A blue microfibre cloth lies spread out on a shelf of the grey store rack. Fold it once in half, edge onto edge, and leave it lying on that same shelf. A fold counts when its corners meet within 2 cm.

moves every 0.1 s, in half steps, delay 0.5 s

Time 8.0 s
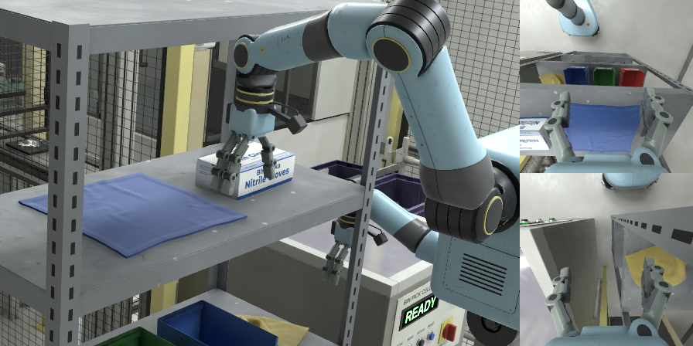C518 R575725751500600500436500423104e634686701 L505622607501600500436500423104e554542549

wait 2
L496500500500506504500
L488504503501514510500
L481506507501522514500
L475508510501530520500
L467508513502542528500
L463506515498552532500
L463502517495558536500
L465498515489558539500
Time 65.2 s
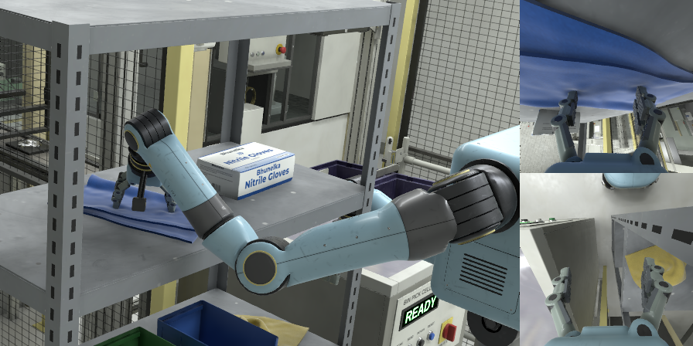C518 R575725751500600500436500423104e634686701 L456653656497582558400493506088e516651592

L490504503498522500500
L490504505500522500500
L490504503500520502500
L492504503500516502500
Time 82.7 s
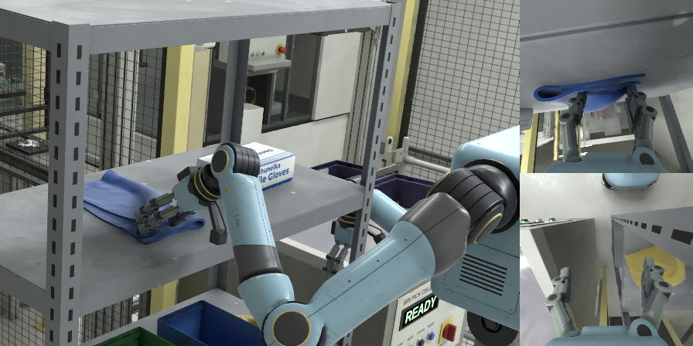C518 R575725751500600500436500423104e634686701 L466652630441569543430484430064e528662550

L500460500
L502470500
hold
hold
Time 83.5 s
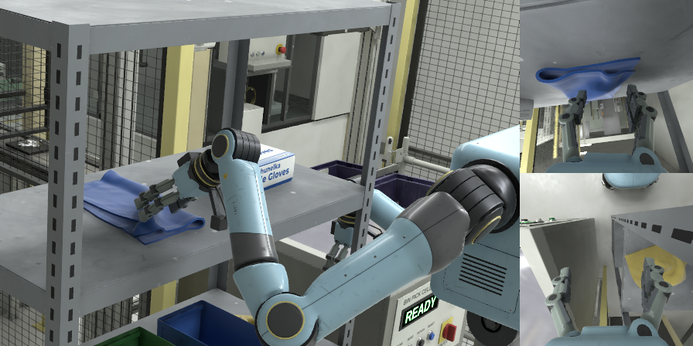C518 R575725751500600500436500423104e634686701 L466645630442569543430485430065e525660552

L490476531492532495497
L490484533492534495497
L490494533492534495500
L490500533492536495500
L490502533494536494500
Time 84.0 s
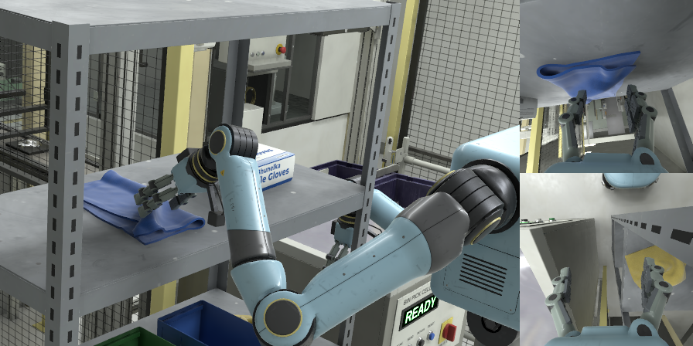C518 R575725751500600500436500423104e634686701 L465643631444570546426484434065e523659555

L490504531494534494500
L492508531492534495500
L494510527492530497500
L496510522494526496500
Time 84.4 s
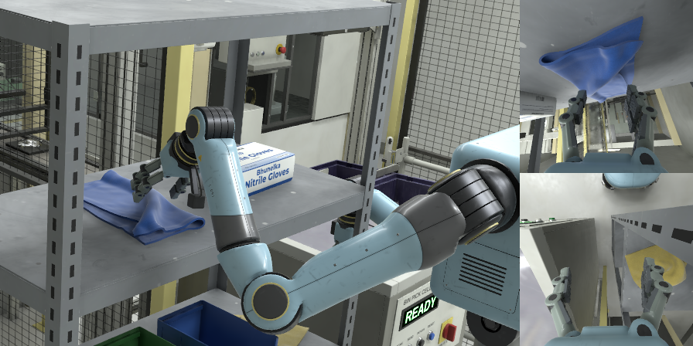C518 R575725751500600500436500423104e634686701 L463640637460575553412485455065e519657567

L497506512498516498500
L500500504
hold
hold
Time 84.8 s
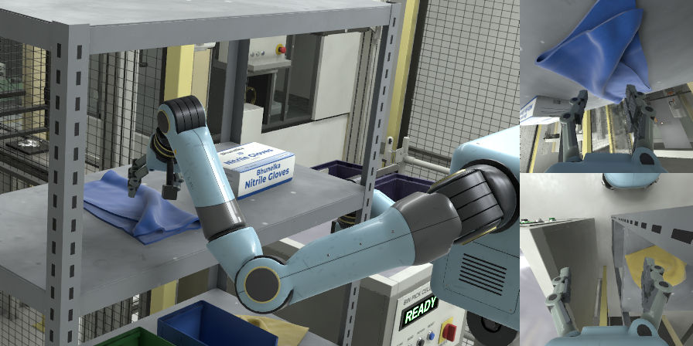C518 R575725751500600500436500423104e634686701 L461641644478579557403487481062e516653579

hold
hold
L500524502498498504500
L502546502498500506500
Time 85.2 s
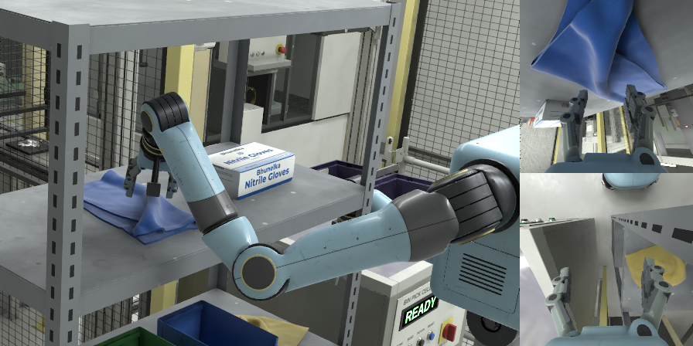C518 R575725751500600500436500423104e634686701 L460643648487581557401488494062e515651584

L502546502500500506500
L502532500500500506500
L502518500500500500500
L500510500500500496500
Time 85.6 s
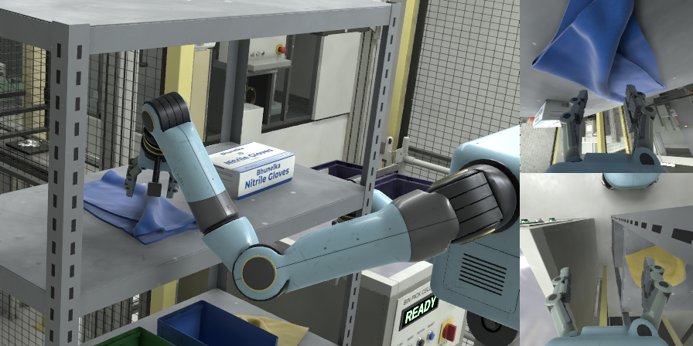C518 R575725751500600500436500423104e634686701 L460643648486581557401488493062e515651584

L500504500500500496497
L500504500500500498506
L496502500500500498500
L490502501500500496518
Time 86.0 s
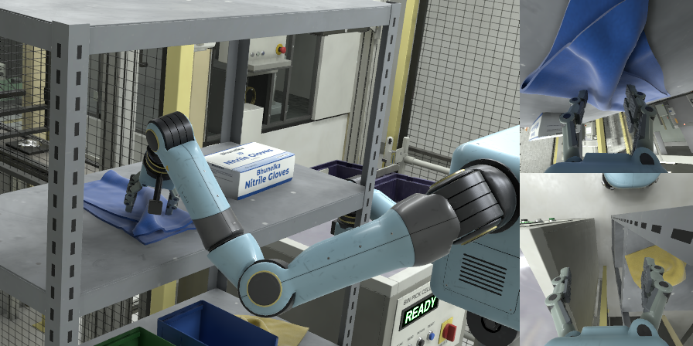C518 R575725751500600500436500423104e634686701 L460652648483581556402484493062e519658581

L488504501500500496500
L488504501500500496500
hold
hold
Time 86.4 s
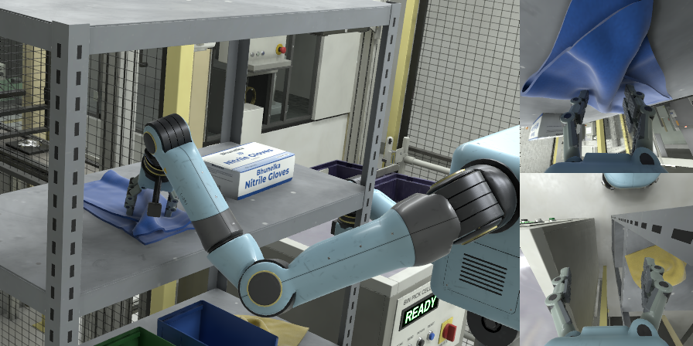C518 R575725751500600500436500423104e634686701 L460652648485581556401486493061e518657581

hold
hold
L500496500499500512500
L502494500500500524490
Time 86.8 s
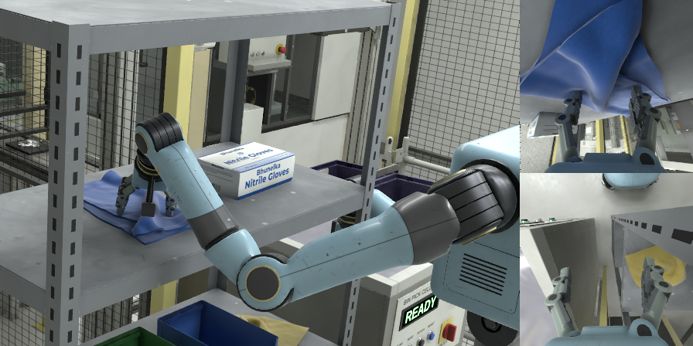C518 R575725751500600500436500423104e634686701 L458653648488582556401490493077e517655583

L508494497498500524500
L514496497497500518479
L516500499499500512500
L514504501
L508508499501500490500
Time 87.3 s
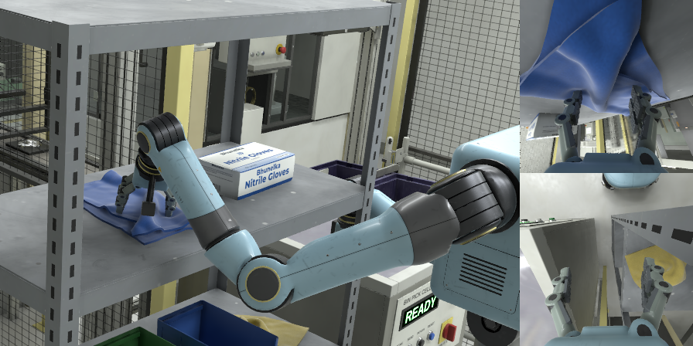C518 R575725751500600500436500423104e634686701 L458652648481581556402482493076e518657582

L502510500502500478500
L500510500502500478500
L498508500501500486500
hold
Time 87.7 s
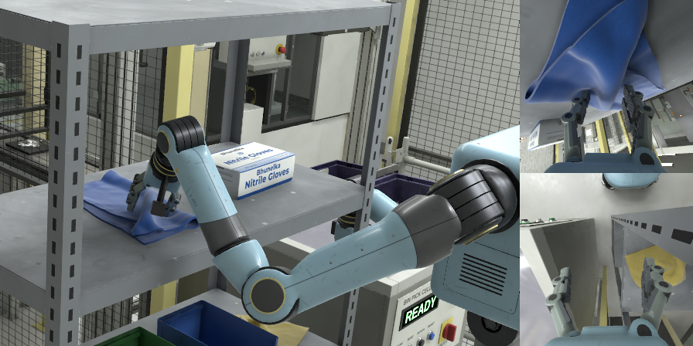C518 R575725751500600500436500423104e634686701 L460651648474579556404473493055e520660579

L498506500500500498509
L494506498500500496500
L490506499500500494517
L488506501
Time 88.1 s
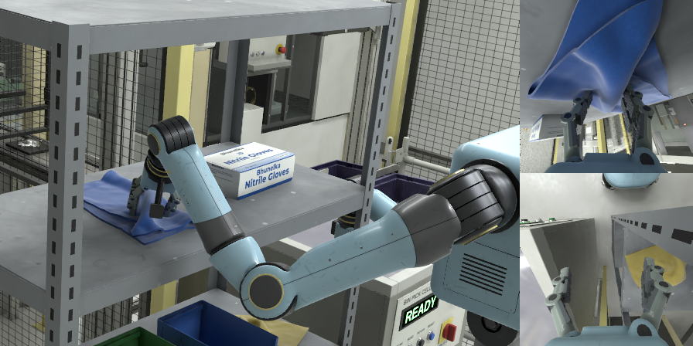C518 R575725751500600500436500423104e634686701 L461653648484581557401485493054e519658580

L490504501500500496500
L494504500
hold
hold
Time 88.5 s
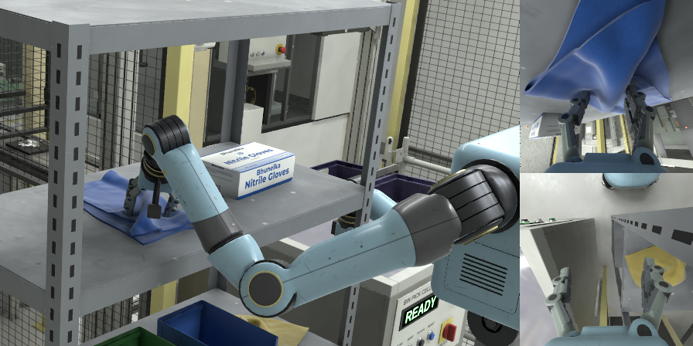C518 R575725751500600500436500423104e634686701 L460653648486581557401488493066e518657581

L498504500500500500497
L498502500500500500496
L498484500500500500509
L500464500498500502490
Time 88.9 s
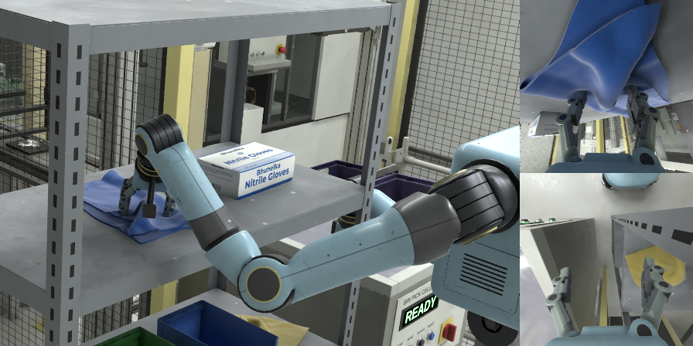C518 R575725751500600500436500423104e634686701 L458653648488581557401490493070e518656582

L506448496499504512490
L515446491502508524483
L517462487502510528500
L515482489502510524482
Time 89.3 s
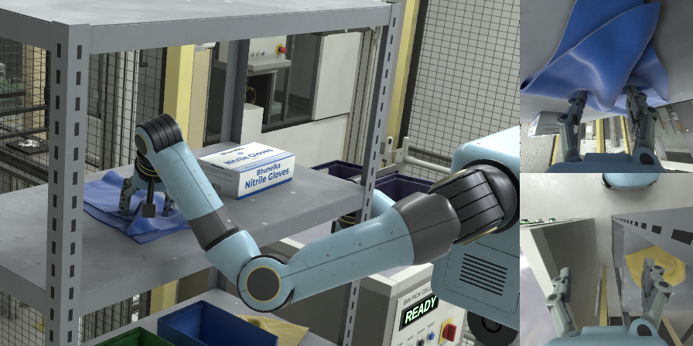C518 R575725751500600500436500423104e634686701 L458652648488581557401490493070e517655582

L511492491502510522500
L512496493502510522490
L513500491500510522500
L515502489500510522488
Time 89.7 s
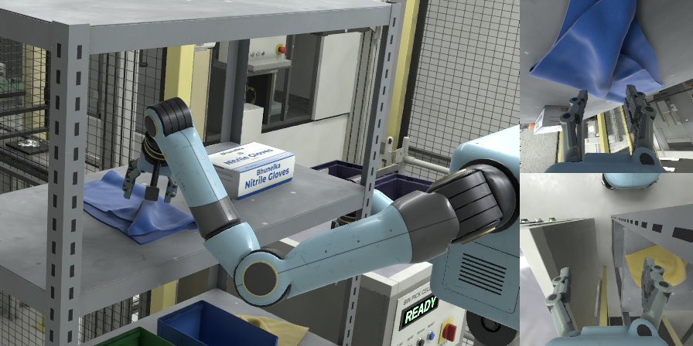C518 R575725751500600500436500423104e634686701 L460643647481580558402479497060e516653582

L513504489502510522500
L513508489502510524486
L513518489502510526500
L515528489502510526500
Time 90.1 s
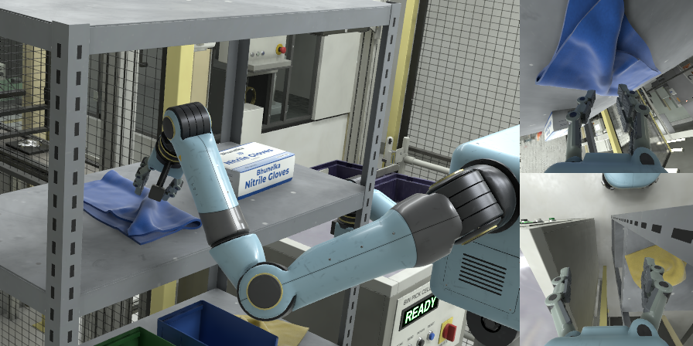C518 R575725751500600500436500423104e634686701 L462641645472575560407463503034e518656575

L511534491501508516500
L506534496500504506500
L500530500
L498522502500500498505
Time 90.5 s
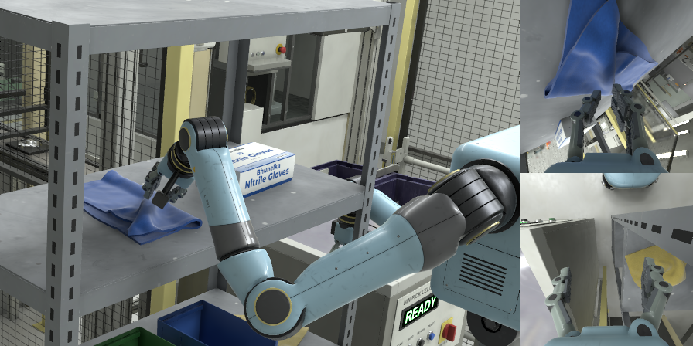C518 R575725751500600500436500423104e634686701 L465643643464569562415447509014e521659565

L498512500497500490500
L496504500497500480510
L492502501496500474500
L490500501496500472512
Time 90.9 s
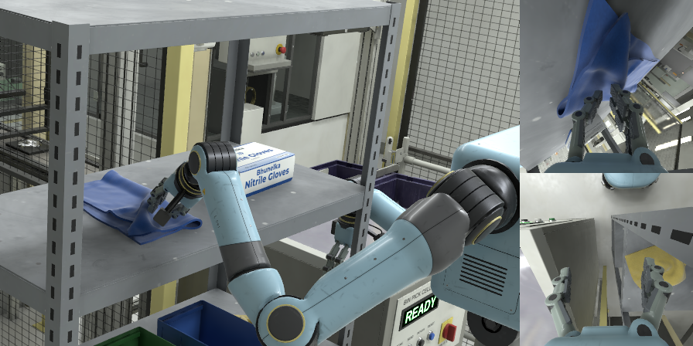C518 R575725751500600500436500423104e634686701 L467651642460565565422439512014e526662554

L490500501496500472500
L488500503496500472517
L486500503494498476500
L484500503495498480514
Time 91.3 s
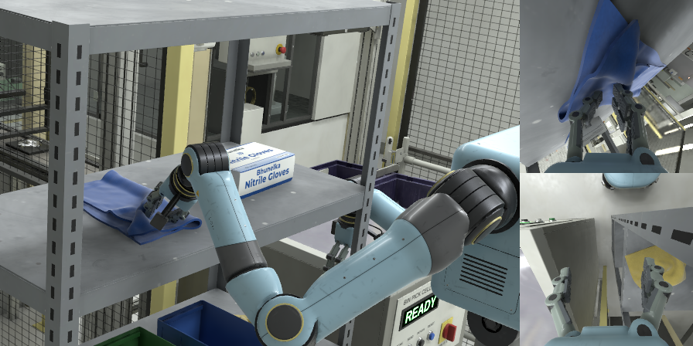C518 R575725751500600500436500423104e634686701 L466652642466569564416447513022e525662557

L484500503497500486500
L486500503499500488500
hold
hold
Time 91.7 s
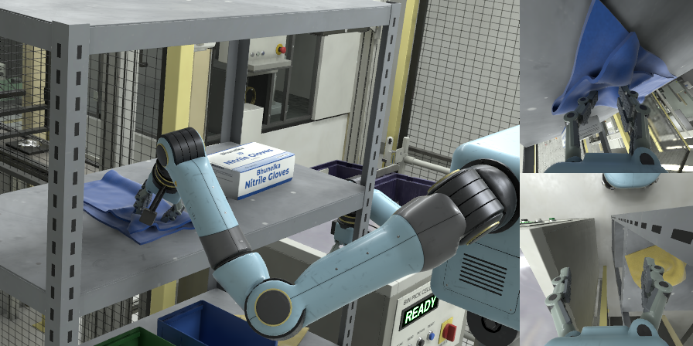C518 R575725751500600500436500423104e634686701 L463652642481576562407465515045e521659566

hold
hold
hold
hold
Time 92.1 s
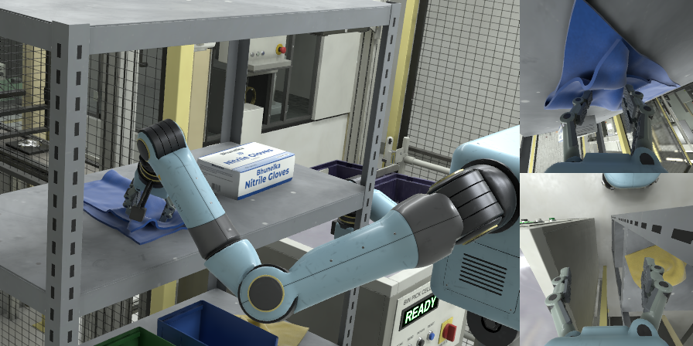C518 R575725751500600500436500423104e634686701 L460652643489579560404476515056e518656574

L500482500
L500462500
L492448507500494500500
L481448513500486498497
L466460523502476498500
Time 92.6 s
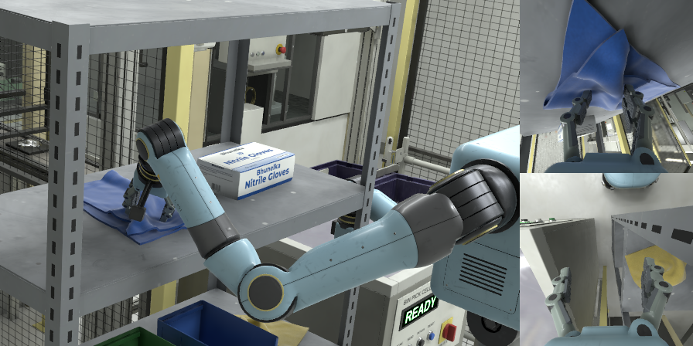C518 R575725751500600500436500423104e634686701 L460652643489579560404475515056e518656574

L454474530502468498496
L448488534502464498500
L448496534502462498500
L448502534504460498500
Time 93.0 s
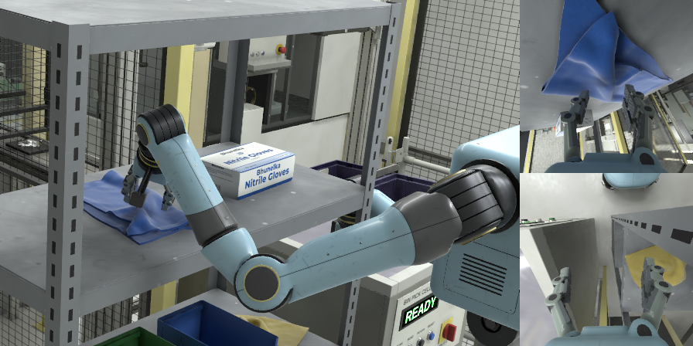C518 R575725751500600500436500423104e634686701 L459644643487579560404476512058e516653576

L448504532504462498497
L448506532502462498500
L446508532502462500500
L448514532502462500500
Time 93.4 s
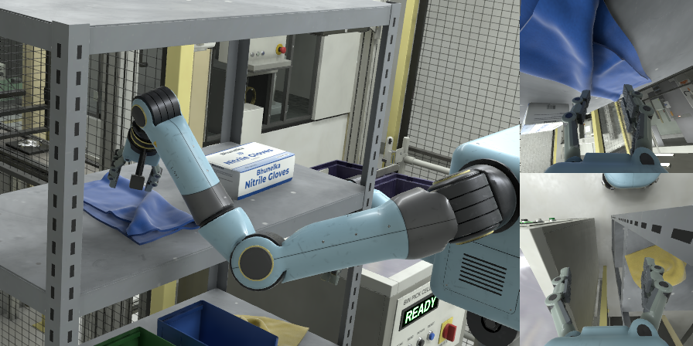C518 R575725751500600500436500423104e634686701 L448640651475579556403479486054e514647590

L450520532502462500496
L452526530502464500500
L458530525502468500500
L475520514502480500500
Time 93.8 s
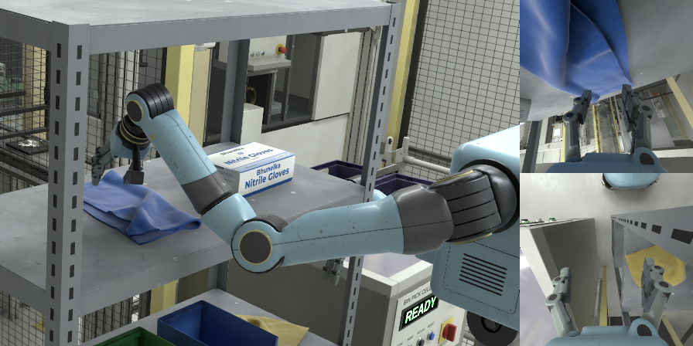C518 R575725751500600500436500423104e634686701 L438641657464579550409482464051e514644598

hold
hold
hold
hold
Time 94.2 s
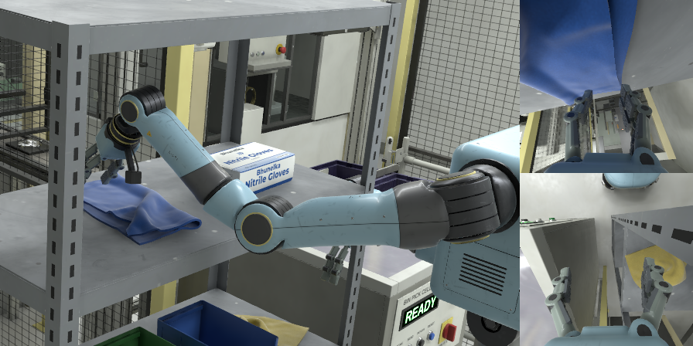C518 R575725751500600500436500423104e634686701 L427646663454579540421484441047e515639607

hold
L500500500
L500500498
hold
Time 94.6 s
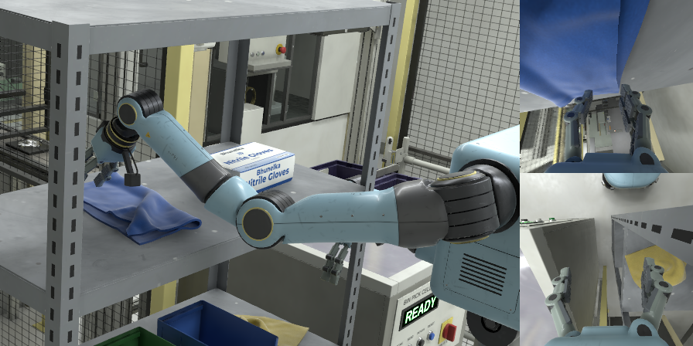C518 R575725751500600500436500423104e634686701 L425647664452579538424484437047e516638610

hold
hold
L504512502498500502500
L506522502
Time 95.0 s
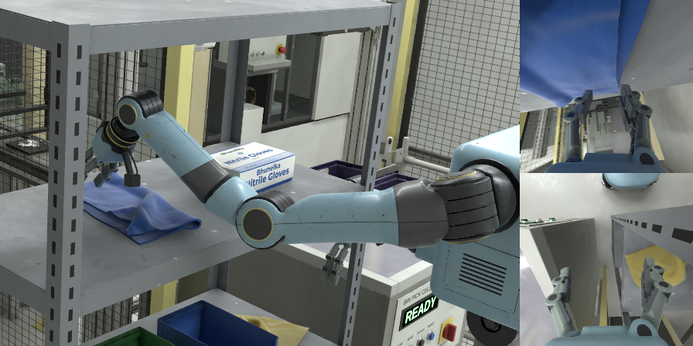C518 R575725751500600500436500423104e634686701 L425648664452579538424484437047e516638610

L504524502498500502500
L502516500
L502510500
L502504500500500500495
L502504500498500502500
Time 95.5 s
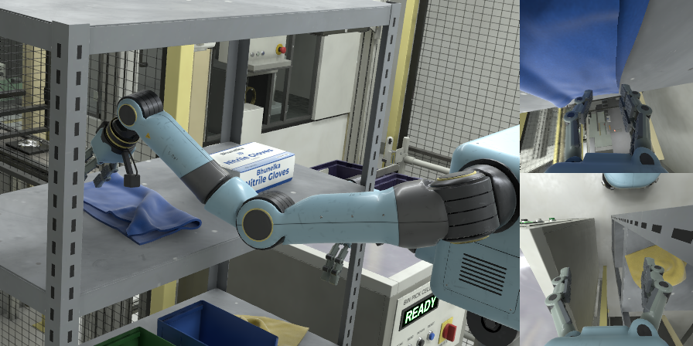C518 R575725751500600500436500423104e634686701 L426649664451579537424483437047e517640610

L504504502498500502490
L504502504496500502500
L504502504494500504493
L506502506494500506500
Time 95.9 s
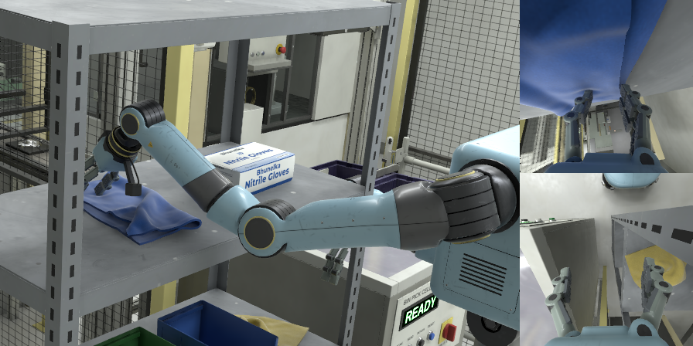C518 R575725751500600500436500423104e634686701 L426652665450578537425482437047e517642610

L506502504494500506500
L504502502494500504500
hold
hold
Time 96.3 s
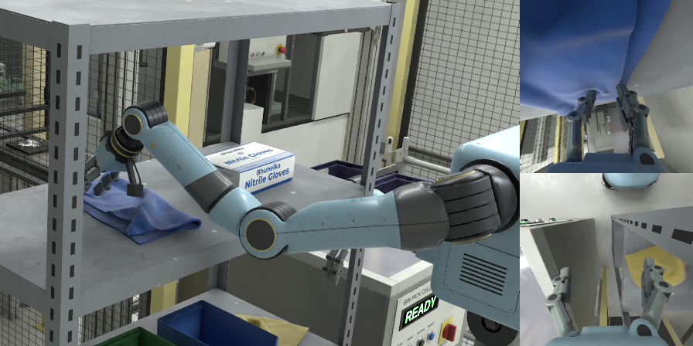C518 R575725751500600500436500423104e634686701 L426652665449578536425480437036e518643610

hold
L504502502496500504492
L508502505493500509490
L511502507489500513490
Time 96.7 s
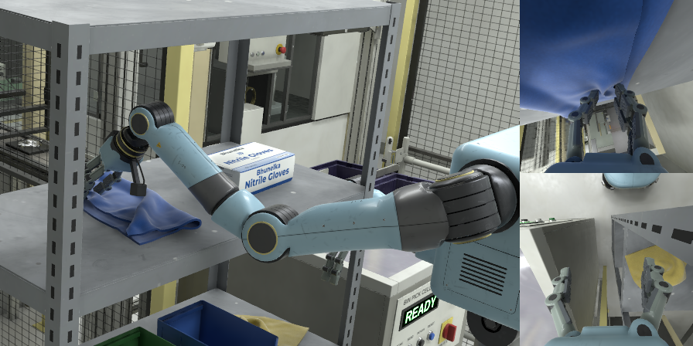C518 R575725751500600500436500423104e634686701 L427652666446577533426474438029e519645611

L509502507487500515490
L507500508491500511500
L506500506494500504495
L506498504498500500500
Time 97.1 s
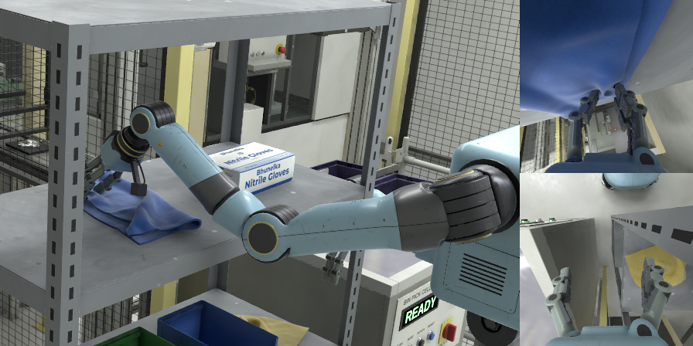C518 R575725751500600500436500423104e634686701 L427652666445577532426473438026e519645612

L506496504
L504494504
L502494502
L502488500500500500490
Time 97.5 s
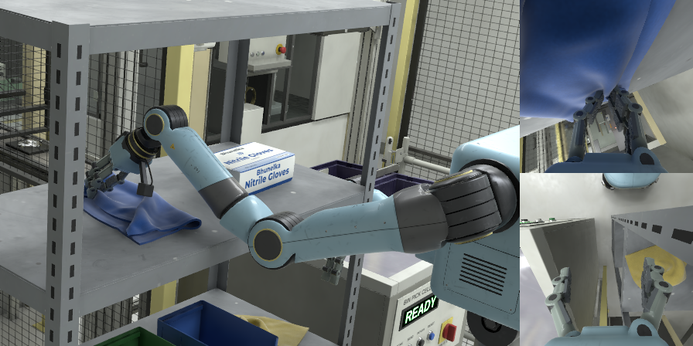C518 R575725751500600500436500423104e634686701 L429652668438574527429462440009e523649614

L504480498
L504472498
L502470498
L502478498
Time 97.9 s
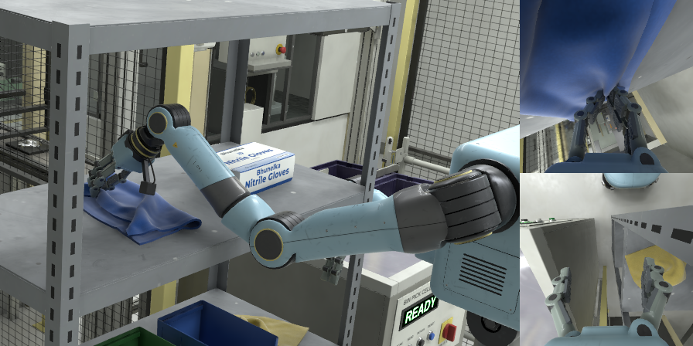C518 R575725751500600500436500423104e634686701 L430652668438574526429462441005e523649615

hold
hold
hold
hold
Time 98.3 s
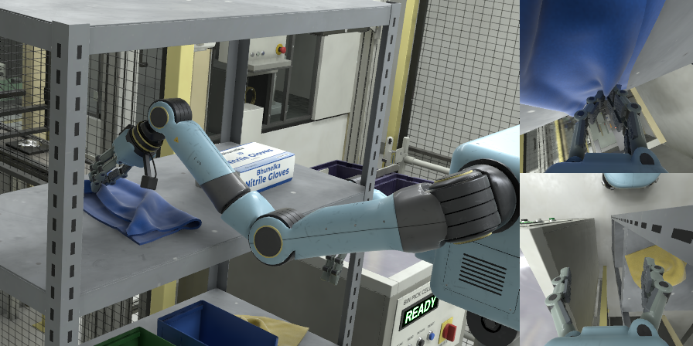C518 R575725751500600500436500423104e634686701 L430648668438574526429462441004e523648616

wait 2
L498480502506504500500
L494462504512506497500
L490452507514510497500
L491454509514512497500
L487460509512512499500
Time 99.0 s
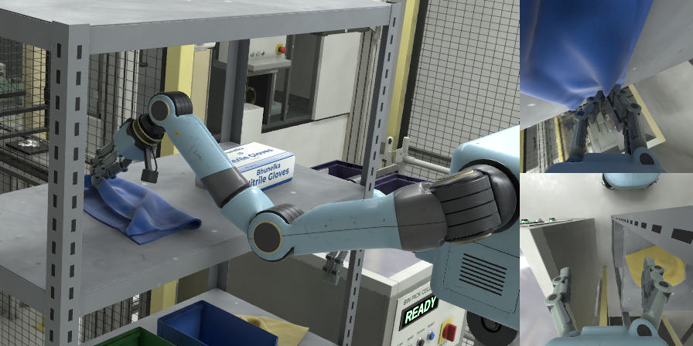C518 R575725751500600500436500423104e634686701 L431646668438574526429462441004e522646616

L484470507508512499500
L482484505504510500500
L484494503502506500500
L492500501
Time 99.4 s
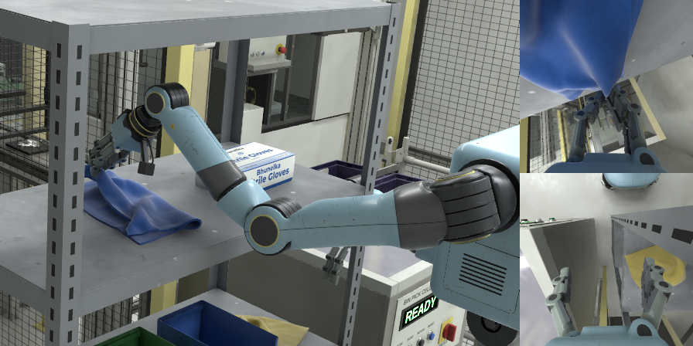C518 R575725751500600500436500423104e634686701 L429638669441573535426467442004e519640615

hold
hold
hold
hold
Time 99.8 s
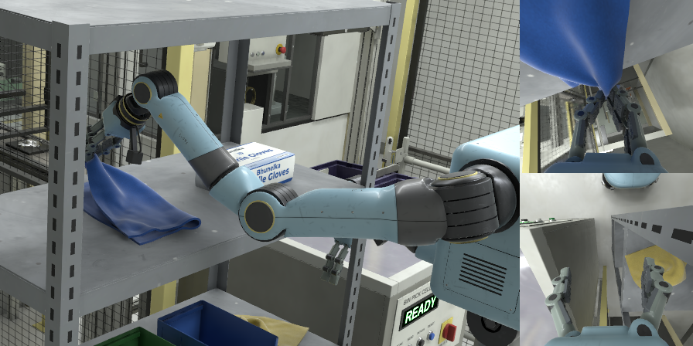C518 R575725751500600500436500423104e634686701 L426633671444571542422470446004e517635614

L492512501
L484524501
L482534499500500502500
L486538497498498504500
L492540497496496504500
